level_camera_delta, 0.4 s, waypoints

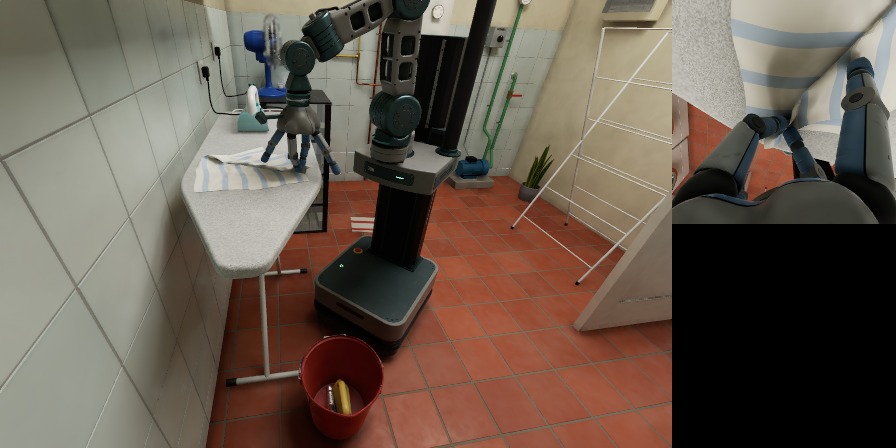R -86 324 788, 0 100 0, 30 0 95, 0, tips 0 -7 159, 106 0 152, 0 11 159, -106 0 152. Camera 1229, 2 55 84, 100 -4 0

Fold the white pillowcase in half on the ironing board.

R500501494500500500507t500490499i511500492m500507498r490500493
